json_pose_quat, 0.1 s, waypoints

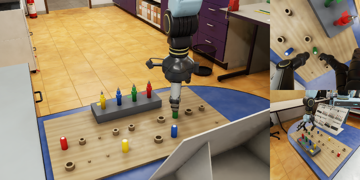R 527 -362 79, 2 -5 -100, 28 -96 5, 33, tips 0 -30 176, 30 123 159, 0 27 178, -30 125 157. Camera 254 378 566, 44 -75 -49, -87 -49 -3
{"arm": {"position": [0.527, -0.362, 0.079], "rotation": [0.025, 0.990, 0.140, 0.006], "gripper": 0.033, "thumb": [0.000, -0.030, 0.176], "index": [0.030, 0.123, 0.159], "middle": [0.000, 0.027, 0.178], "ring": [-0.030, 0.125, 0.157]}}

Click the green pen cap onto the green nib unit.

{"arm": {"position": [0.529, -0.363, 0.059], "gripper": 0.024, "thumb": [0.000, -0.027, 0.175], "index": [0.030, 0.123, 0.158], "middle": [0.000, 0.021, 0.177], "ring": [-0.030, 0.122, 0.159]}}
